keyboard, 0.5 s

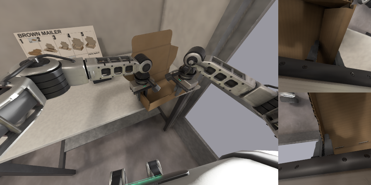R 201 375 335, -2 100 3, -49 -4 87, 3. L 15 402 328, 1 100 1, -88 1 -48, 29. Base. Head -12 48. Camera 1276, 0 74 67, 100 0 0

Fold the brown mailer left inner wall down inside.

R> x2 L> a4 r1 s1 x16
